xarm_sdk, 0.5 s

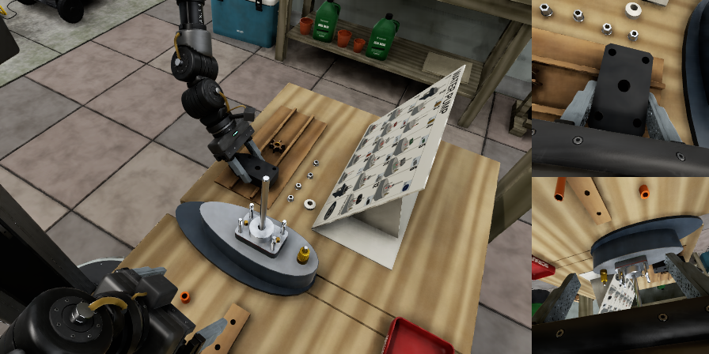R 466 -7 992, 17 56 -81, -96 29 0, 110. L 421 379 836, 64 -12 -76, -18 -98 0, 58. Base. Camera 602 -128 1468, -18 61 -77, 94 34 5
right.set_servo_cartesian([465.7, -7.4, 992.1, -179.9, 36.1, -106.9])
right.set_gripper_position(847)
left.set_servo_cartesian([421.3, 378.6, 836.2, 179.7, -41.0, -10.1])
left.set_gripper_position(446)
base.move(0.0, 0.0, 0.0)

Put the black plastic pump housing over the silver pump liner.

right.set_servo_cartesian([465.7, -7.3, 992.1, -179.9, 36.1, -106.9])
left.set_servo_cartesian([421.2, 378.9, 874.5, 179.7, -41.0, -10.2])
left.set_gripper_position(370)
